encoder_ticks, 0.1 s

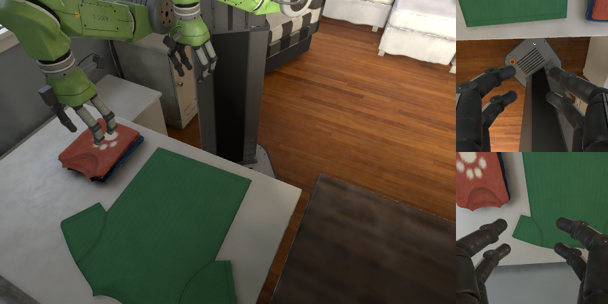R joints 34 -33 88 64 105 165 21, 373 -395 1036, 0 0 -100, 64 77 0, 59, tips 18 -38 146, 18 37 147, -18 37 147, -18 -38 147. L joints -71 -29 87 60 107 162 -132, 201 -150 1035, 0 1 -100, -64 -76 -1, 40, tips 18 28 146, 18 -28 147, -18 -28 147, -18 28 147. Torso joints 797. Base. Camera 872 -177 1490, -64 11 -76, 18 98 0
2433,1668,3045,2779,3242,3925,2286,59,18,-38,146,18,37,147,-18,37,147,-18,-38,147,1241,1714,3040,2727,3268,3893,548,40,18,28,146,18,-28,147,-18,-28,147,-18,28,147,797,0,0,2048

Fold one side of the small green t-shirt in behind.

2431,1667,3047,2780,3240,3926,2288,59,18,-38,147,18,38,147,-18,38,147,-18,-38,147,1242,1709,3041,2731,3268,3893,546,40,18,27,147,18,-28,147,-18,-28,147,-18,28,147,797,8,-48,2077
